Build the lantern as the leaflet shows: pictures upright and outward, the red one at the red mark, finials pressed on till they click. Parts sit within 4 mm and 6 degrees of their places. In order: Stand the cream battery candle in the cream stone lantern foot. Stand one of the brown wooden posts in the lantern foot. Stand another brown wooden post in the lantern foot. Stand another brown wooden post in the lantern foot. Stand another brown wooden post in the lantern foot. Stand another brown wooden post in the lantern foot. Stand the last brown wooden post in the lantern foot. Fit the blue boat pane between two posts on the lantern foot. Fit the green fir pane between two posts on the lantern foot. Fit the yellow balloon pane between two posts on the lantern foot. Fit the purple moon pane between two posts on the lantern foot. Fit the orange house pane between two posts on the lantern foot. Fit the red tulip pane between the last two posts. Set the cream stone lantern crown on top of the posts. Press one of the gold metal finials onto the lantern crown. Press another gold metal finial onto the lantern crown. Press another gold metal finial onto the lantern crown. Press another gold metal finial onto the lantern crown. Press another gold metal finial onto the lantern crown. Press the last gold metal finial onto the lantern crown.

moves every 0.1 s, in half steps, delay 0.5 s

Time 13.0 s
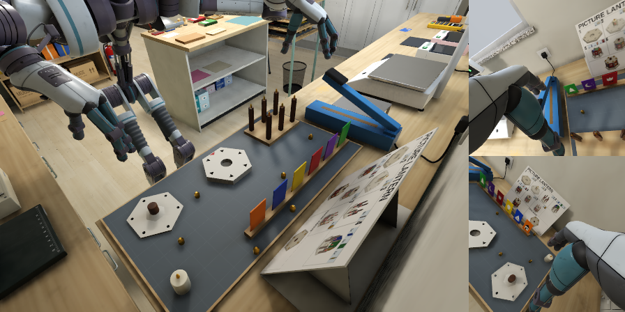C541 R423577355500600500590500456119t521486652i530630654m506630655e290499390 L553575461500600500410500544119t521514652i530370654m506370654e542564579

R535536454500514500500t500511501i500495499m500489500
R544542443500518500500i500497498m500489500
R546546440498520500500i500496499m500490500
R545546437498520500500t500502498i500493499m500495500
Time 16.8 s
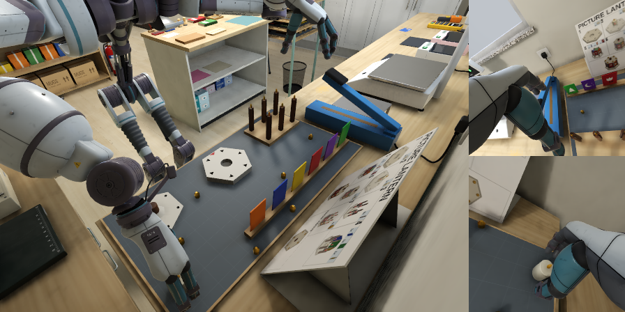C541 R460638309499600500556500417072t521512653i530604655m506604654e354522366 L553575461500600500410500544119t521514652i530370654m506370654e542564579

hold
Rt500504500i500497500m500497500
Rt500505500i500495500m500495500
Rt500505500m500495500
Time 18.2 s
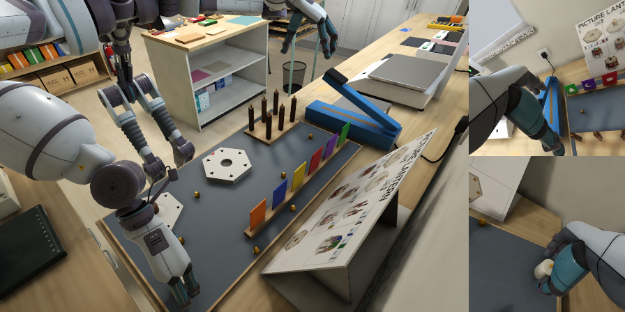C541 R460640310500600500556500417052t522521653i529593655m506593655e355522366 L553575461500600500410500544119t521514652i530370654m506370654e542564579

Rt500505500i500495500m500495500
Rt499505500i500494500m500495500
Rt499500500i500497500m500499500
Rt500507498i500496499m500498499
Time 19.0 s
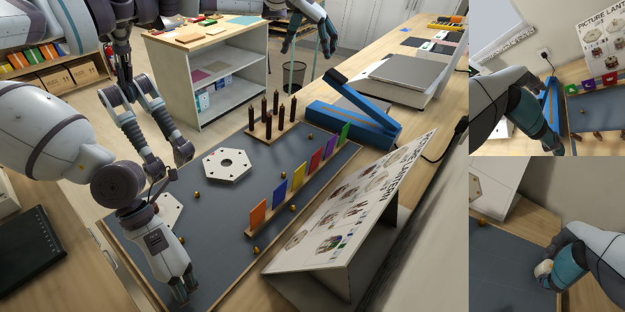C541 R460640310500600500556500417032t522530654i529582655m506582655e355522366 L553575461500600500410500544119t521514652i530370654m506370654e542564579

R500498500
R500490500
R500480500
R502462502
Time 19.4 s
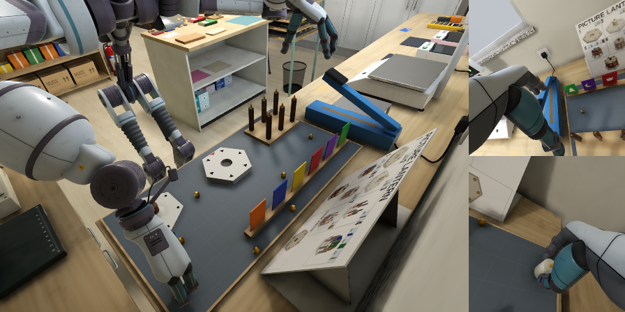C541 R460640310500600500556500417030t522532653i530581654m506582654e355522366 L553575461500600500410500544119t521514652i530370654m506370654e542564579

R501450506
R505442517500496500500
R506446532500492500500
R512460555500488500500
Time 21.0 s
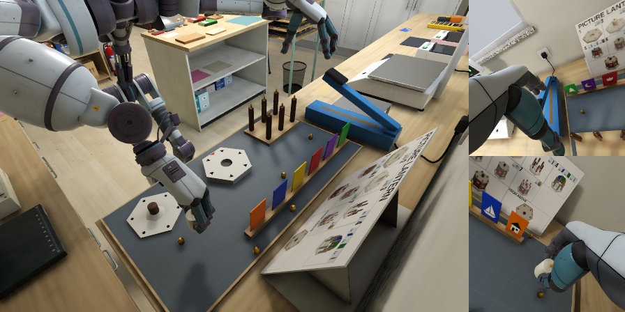C541 R468624342500600499574499433030t522531653i530581654m506582654e349511369 L553575461500600500410500544119t521514652i530370654m506370654e542564579

R523500592500482500500e508530491
R521500590502480498500e515522495
R521498590502480498500
R523496592502480498500t501512497i500492498e525514499
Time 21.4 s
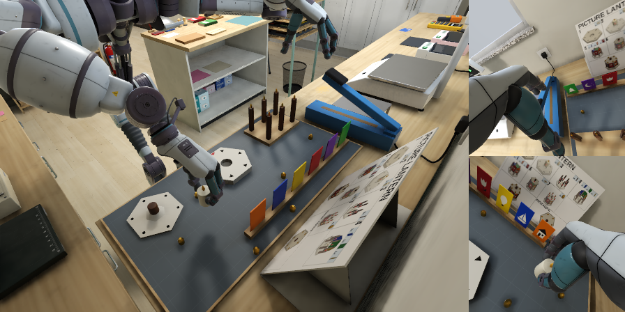C541 R472624361500600500582500443030t522531653i530581654m506582654e352509369 L553575461500600500410500544119t521514652i530370654m506370654e542564579

R522500594500482500500t500511498i500493499e525530495
R520506585500482500500e527528495
R522504576500484500500t501512498i499492498e536510501
R516514562502486500500t501514496i499491497m500495498
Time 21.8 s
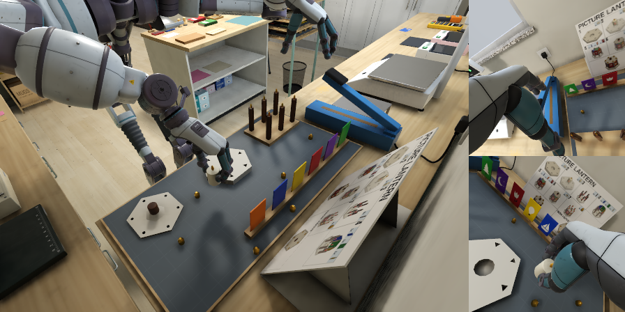C541 R477624381500600500590500455030t522531653i530581654m506582654e356513368 L553575461500600500410500544119t521514652i530370654m506370654e542563579

R510524551502490500500t501511498i500493498m500496499
R507518528500494498500t501512497
R501520515t500511498i500493498
hold
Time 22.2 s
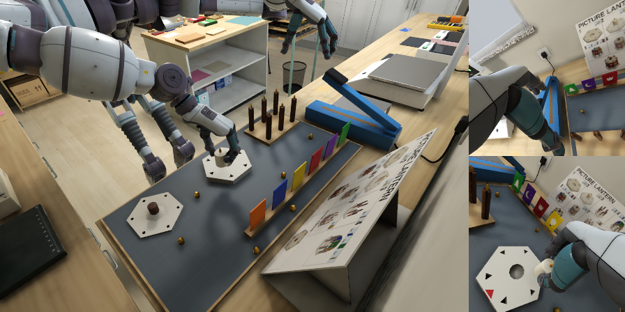C541 R482624399500600499594499467030t522531653i530581655m506582654e363517368 L554575461500600500410500544119t521514652i530370654m506370654e542563579

hold
hold
hold
R498504500
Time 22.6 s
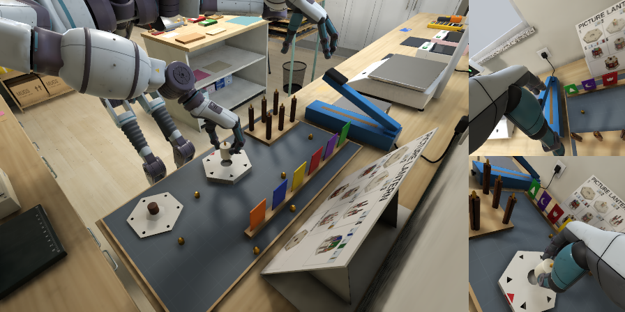C541 R484628408500600500596499473030t522531653i530581655m506582654e367520368 L554575461500600500410500544119t521514652i530370654m506370654e542564579

R498508500
R498512502
R498516502502498502500
R498518502
R498518502
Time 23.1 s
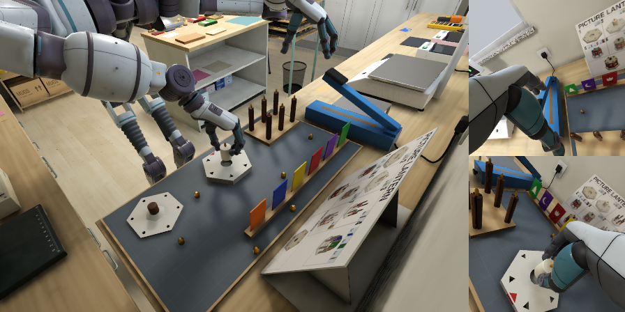C541 R484629408501600500596499473030t522531653i530581654m506582654e367520368 L553575461500600500410500544119t521514652i530370654m506370654e542564579

R498512502
R498508502
hold
hold
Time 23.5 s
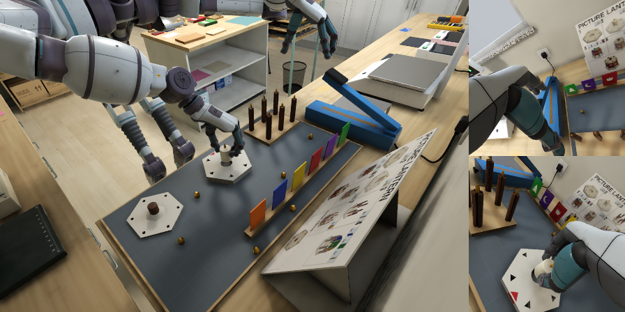C541 R484631408500600500596500473030t522531653i530581654m506582654e368521367 L553575461500600500410500544119t521514652i530370654m506370654e542564579

R500500500
hold
hold
hold
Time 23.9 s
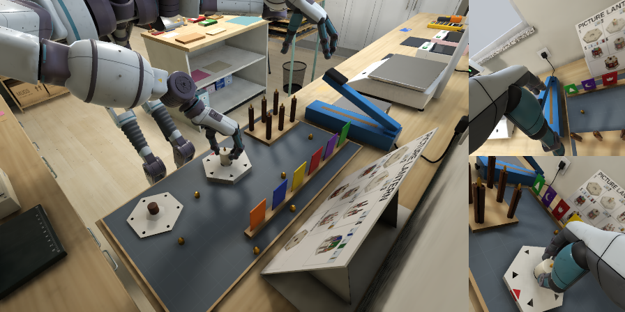C541 R483634408500600501597501474030t522531653i530581654m506582654e368523367 L553575461500600500410500544119t521514652i530370654m506370654e542564579

R499502496
R499504496
R499506496
R500506500
R500506500
R500508500
R498510500
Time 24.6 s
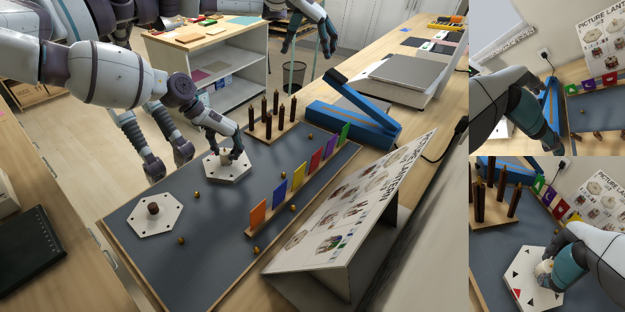C541 R483634408500600501597500474030t522531653i530581654m506582654e368523367 L553575461500600500410500544119t521514652i530370654m506370654e542564579

R500510500
R500508500
R500506502t501511497
R500506502
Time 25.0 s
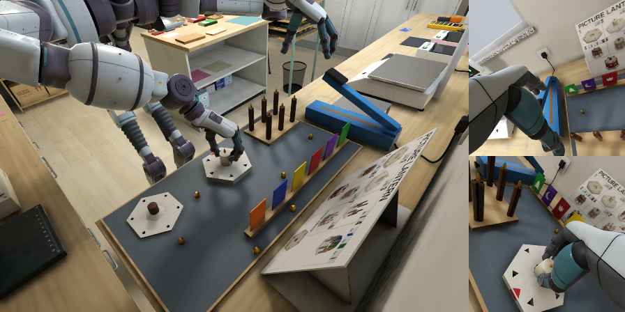C541 R483635408500600501597500474030t522531653i530581654m506582654e368524367 L553575461500600500410500544119t521514652i530370654m506370654e542564579

R500508502
R500508500i499492498m501495498
R498508500t501513497
R498508500t501515497i499490497m501494498
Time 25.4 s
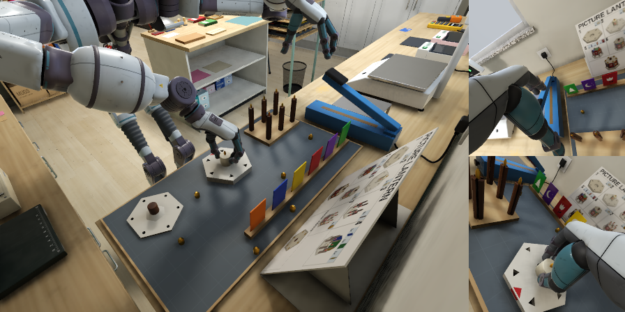C541 R483637408500600501597500474029t522532653i530581654m506582654e369526367 L553575461500600500410500544119t521514652i530370654m506370654e542564579

R498508500t501510498i500493498m500496499
R500500500t501512498i500492498m500495499
Rt501513497
hold
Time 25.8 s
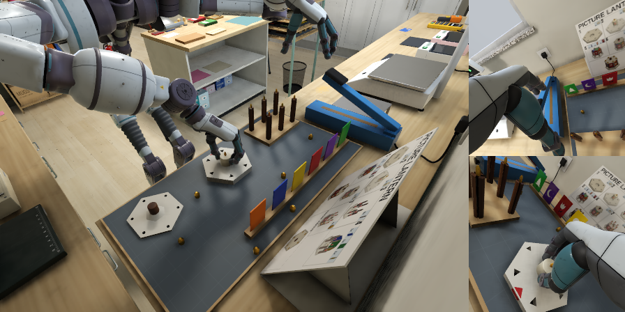C541 R483639408500600500597500474029t522532653i529581654m506582654e369527367 L553575461500600500410500544119t521514652i530370654m506370654e542564579

hold
hold
hold
Rt501509498i500494498m500496498
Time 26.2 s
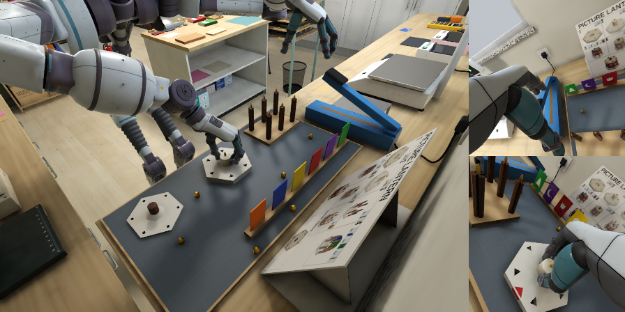C541 R483639408500600500597500474029t522531653i530581654m506582654e369527367 L553575461500600500410500544119t521514652i530370654m506370654e542564579

Rt500503500i500498500m500499500
Rt500499500i500501500m500501500
hold
Ri500501500m500501500
Rt500499500i500501500m500501500
Rt500497500i500503500m500504500
Rt500492500i500509500m500509500
Rt500491500i500511500m500510500
Rt499490500i500511500m500511500
Ri500508500
hold
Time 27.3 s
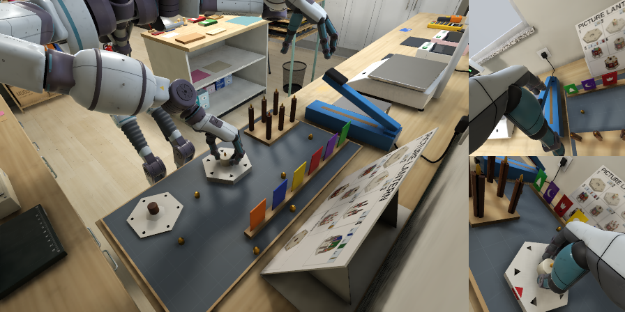C541 R483639408500600501597500474033t522530653i530583655m506584655e369527367 L553575461500600500410500544119t521514652i530370654m506370654e542564579

hold
hold
hold
hold
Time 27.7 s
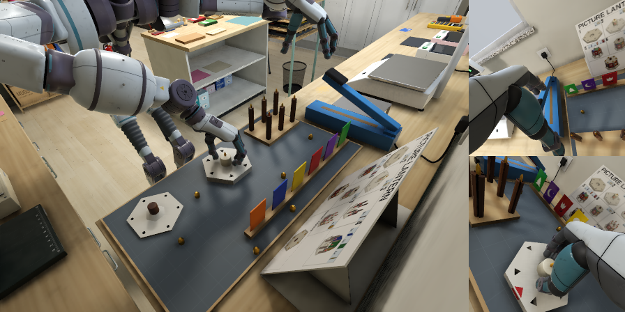C541 R483639408500600501597500474054t522520653i530595655m505595655e369527367 L553575461500600500410500544119t521514652i530370654m506370654e542564579

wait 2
R500498500
R500490500
R500478500
R498460500
R496444499
R493432493500498500500e471460504
R489426484500494500500e449474498
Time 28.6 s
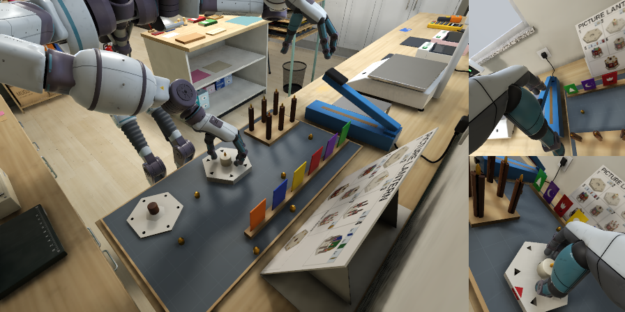C541 R483639408500600501597500474062t521517653i530599655m505599655e369527367 L553575461500600500410500544119t521514652i530370654m506370654e542564579

R479426469500490500500e437472500
R472430456500488500500e434458505
R461444448502484502500e429458509
R461442441500482500500
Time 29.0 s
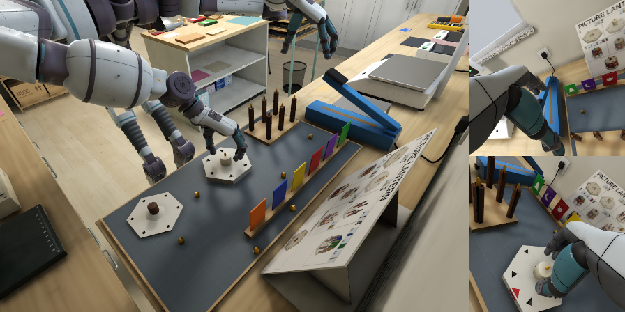C541 R483630408500600500597500474062t521517653i530599655m505599655e366519368 L553575461500600500410500544119t521514652i530370654m506370654e542564579

R457444441500480500500
R456444443500480500500
R458442443502480500500
R460446443502480502500e433502507
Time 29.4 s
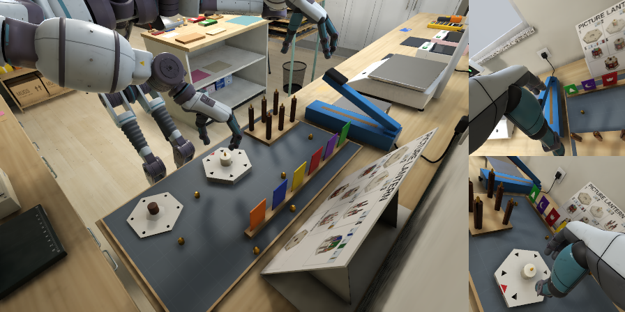C541 R478616401500600500598500481062t521517653i530599655m505599655e352513368 L553575461500600500410500544119t521514652i530370654m506370654e542564579

R464452444502482502500
R470460453500486502500
R480472466500490500500
R488486479
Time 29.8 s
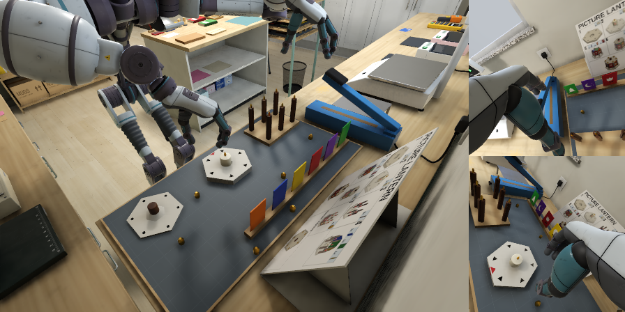C541 R469605390501600500600499495062t521517653i530599655m505599655e337507371 L553575461500600500410500544119t521514652i530370654m506370654e542564579

R496494491
R498498498
R500500500500500502500
hold
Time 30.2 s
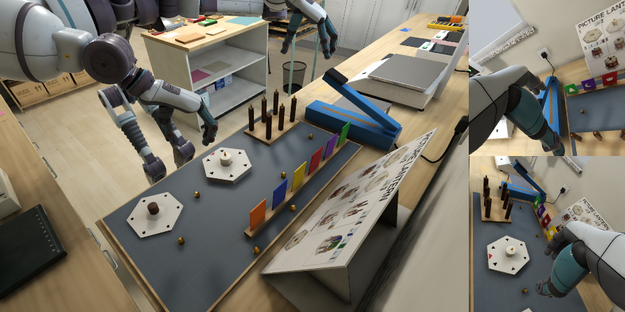C541 R463596380500600500600500505062t521517653i530599655m505599655e328509371 L553575461500600500410500544119t521514652i530370654m506370654e542564579

R500500500
hold
R498500498
R495498493
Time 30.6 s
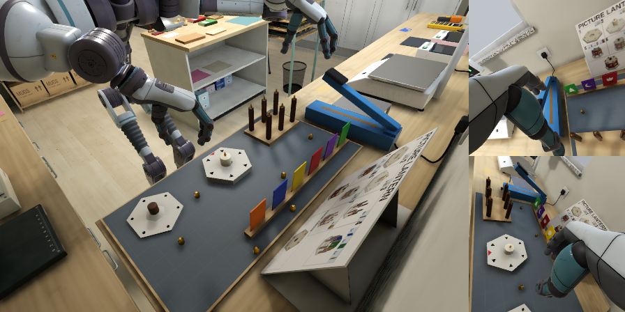C541 R462594378500600500600500507062t521517653i530599655m505599655e326510372 L553575461500600500410500544119t521514652i530370654m506370654e542564579

R492496488500502500500
R487494483498502500500
R484492479498504500500
R480490476498504500500e480494506
R479488471498504500500e478490508
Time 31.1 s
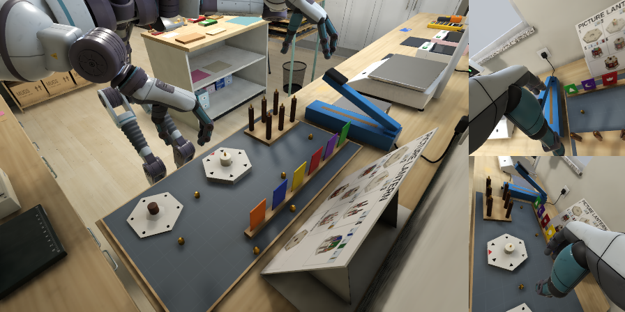C541 R461594377500600500600500508062t521517653i530599655m505599655e326510372 L553575461500600500410500544119t521514652i530370654m506370654e542564579

R476488467496506499500e474492509
R470488464496506501500e470496508
R465484461496506501500e467496512
R461484458496508501500e463494513
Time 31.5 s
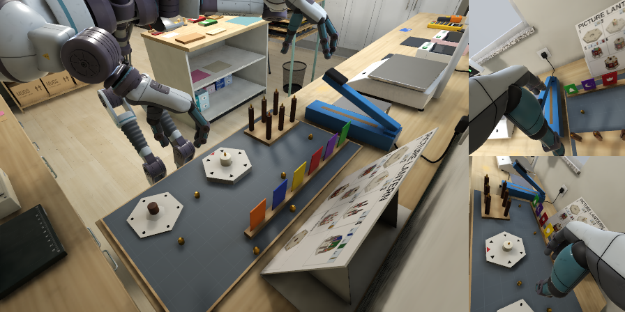C541 R459593374500600499600500506062t521517653i530599655m505599655e323510372 L553575461500600500410500544119t521514652i530370654m506370654e542564579

R458486455498508500500e461500513
R456480453496508499500e458496514
R450484452496510499500e456500516
R448484453496510499500e454504517
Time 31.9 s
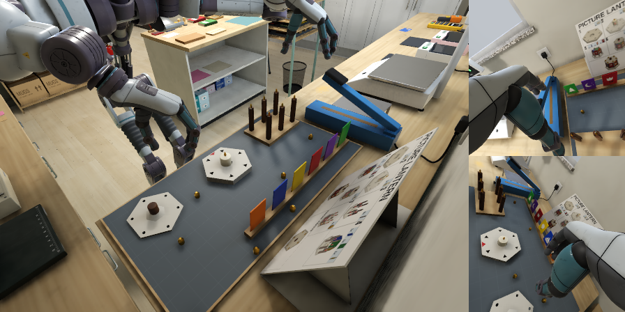C541 R454591368500600497600500502062t521517653i530599655m505599655e318509374 L553575461500600500410500544119t521514652i530370654m506370654e542564579

R446482453498510500500e451506519
R444484454498510500500e451510519
R442484454498510500500e449512521
R440486454498510498500e449514521
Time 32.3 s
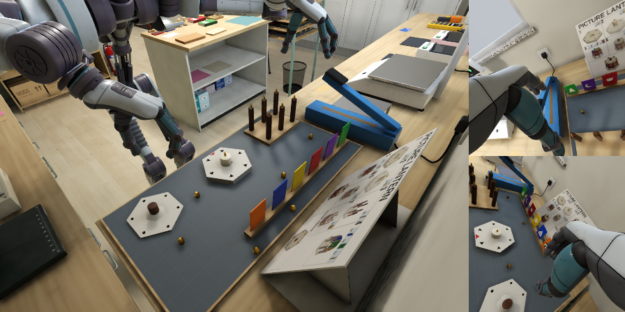C541 R446587359500600495600500497062t521517653i530599655m505599655e310509376 L553575461500600500410500544119t521514652i530370654m506370654e542564579

R437490455500510498500e449518523
R437492459500510498500e449522523
R436496463500510498500e449530523
R440494464501508496500e451532523
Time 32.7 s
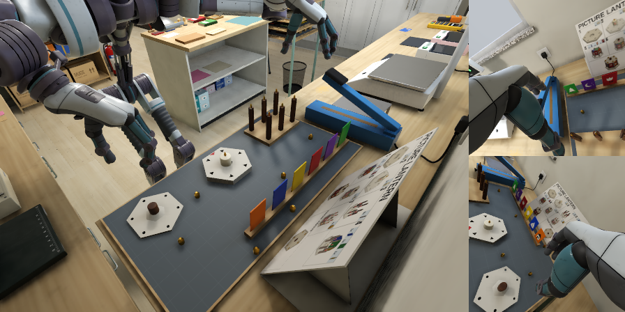C541 R434584349501600493599498489062t521517653i530599655m505599655e297511381 L553575461500600500410500544119t521514652i530370654m506370654e542564579

R439502468503508496500e453536521
R443506470503508494500e455542520
R446506473503508494500e460542519
R449514478505506495500e464550517
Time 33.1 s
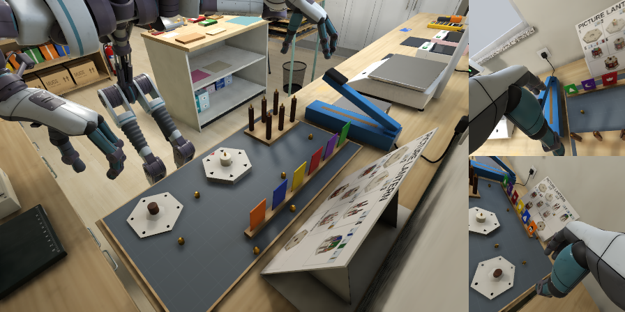C541 R421582340503600493598496483062t521517653i530599655m505599655e287516386 L553575461500600500410500544119t521514652i530370654m506370654e542564579

R457516481505504493500e468554516
R464518485505502493500e473558515
R469522490507502493500e477560512
R475526493507500493500
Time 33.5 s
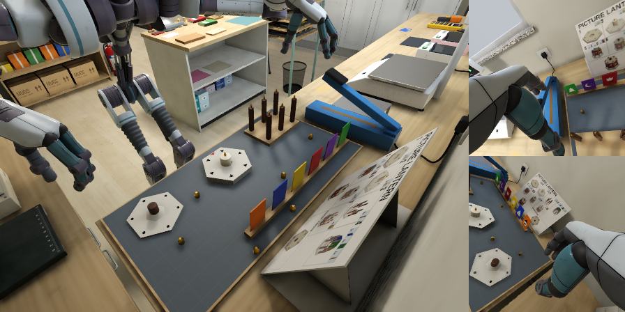C541 R411581334506600494597493477062t521517653i530599655m505599655e280522389 L554575461500600500410500544119t521514652i530370654m506370654e542564579

R483526495508498491500e488560508
R488530498507496493500e495562505 Le501506496
R494530499505496495500e500562502
R498528498505494497500e504560499
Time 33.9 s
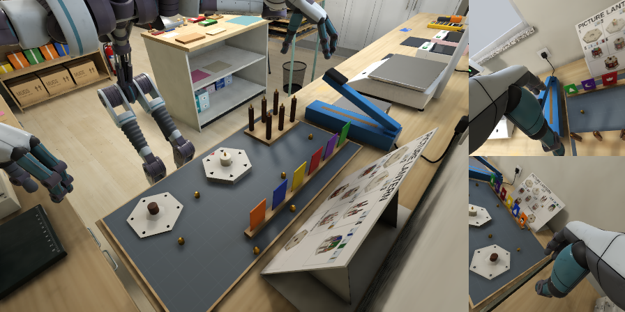C541 R401585330511599498596489474062t521517653i530599655m505599655e272537393 L553575461500600500410500544119t521514652i530370654m506370654e542564579

R498540500504492499500e511562496
R500532498504490501500
R506528499502488500500
R512530502502488500500e523546488
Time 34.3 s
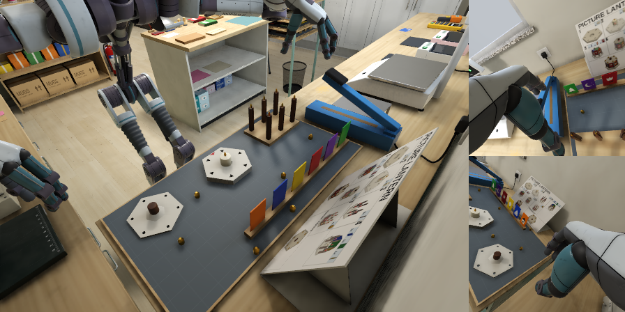C541 R398590330516599503596486474062t521517653i530599655m505599655e270546394 L553575461500600500410500544119t521514652i530370654m506370654e542564579

R518528503502488500500e525544487
R522524504502486500500e529538485
R526524505502484502500e534538484
R531522508500484502500e536534483
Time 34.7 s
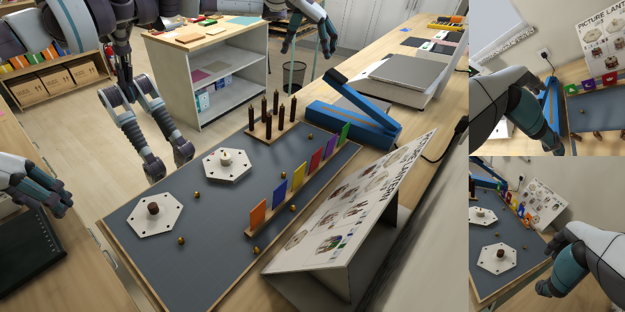C541 R398596330517598507597485480062t521517653i530599655m505599655e273560393 L553575461500600500410500544119t521514652i530370654m506370654e542564579

R535522509500484502500e538534481
R538516512500482500500e539530479
R540512512500482500500e543526478
R540510512500482502500e543522478
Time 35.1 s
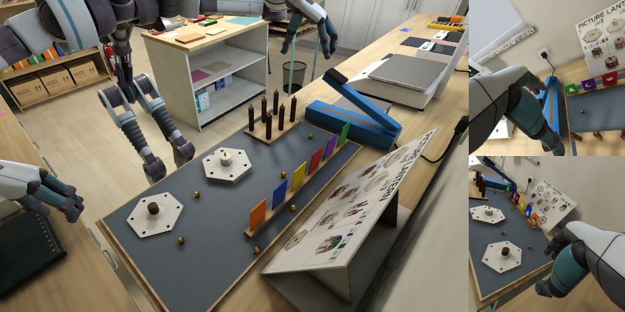C541 R402602331516598510598485489062t521517653i530599655m505599655e278568390 L553575461500600500410500544119t521514652i530370654m506370654e542564579

R542506512498482502500e545516478
R544506513498482502500e547514479
R544502513498482502500e547512479
R544500515498480502500e547508479
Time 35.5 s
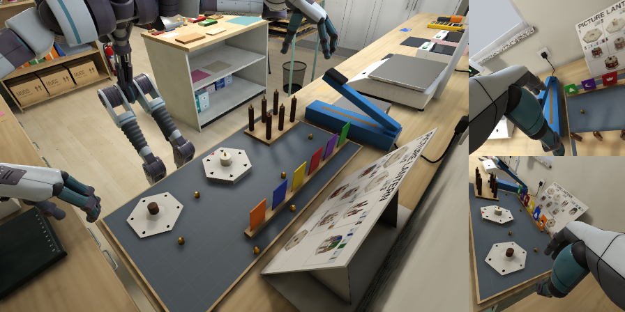C541 R409606333514598511599486501062t521517653i530599655m505599655e286574386 L553575461500600500410500544119t521514652i530370654m506370654e542565579

R544498515496480501500e545506478
R544494513496482501500e545500478
R542494512495484503500e545500480
R540492514495482503500e544496482
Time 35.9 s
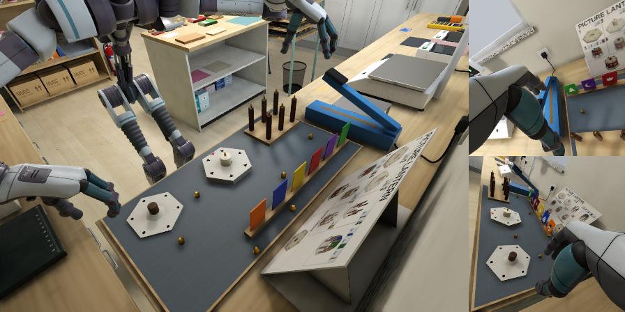C541 R417607335512599512598487513062t521517653i530599655m505599655e296577382 L553575461500600500410500544119t521514652i530370654m506370654e542564579

R538490514495484503500e542494482
R536490513495484503500e540494483
R535490511495484503500e538492483
R533488510494484501500e538490485
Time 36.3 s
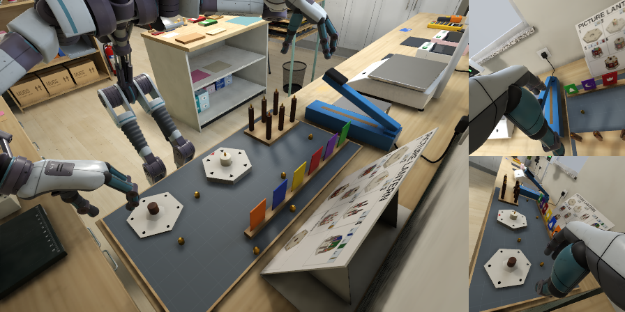C541 R425607337509599511596488525062t521517653i530599655m505599655e302578379 L553575461500600500410500544119t521514652i530370654m506370654e542564579

R529488510495486503500e533490486
R527486509495488503500e533488488
R525488509495488503500e531488490
R523486507496490501500e526488491
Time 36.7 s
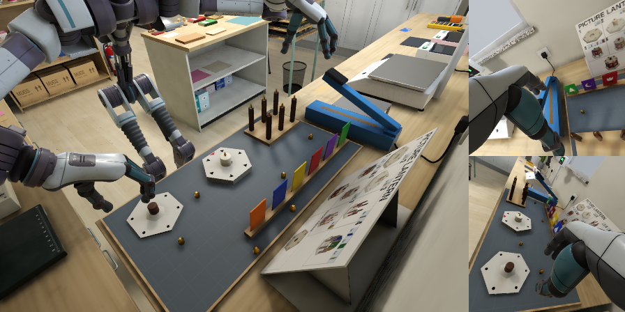C541 R433605340505600508592492538062t521517653i530599655m505599655e313577374 L553575461500600500410500544119t521514652i530370654m506370654e542564579

R521490508496490501500e524490490
R519492506496492501500e522490492
R517490505496492501500e520490494
R513492505498494502500e518490493
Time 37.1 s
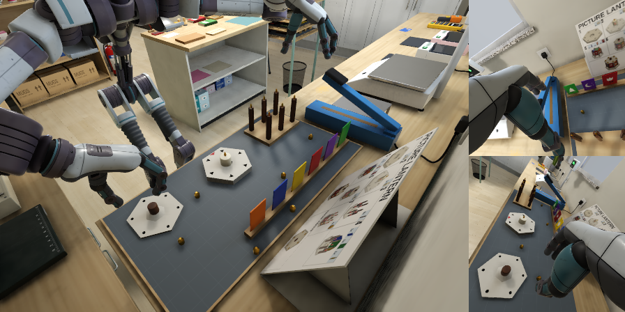C541 R438603342503600506589495546062t521517653i530599655m505599655e319575372 L553575461500600500410500544119t521514652i530370654m506370654e542565579

R511494504498494502500
R508494502498496502500
R508494502498496502500
hold
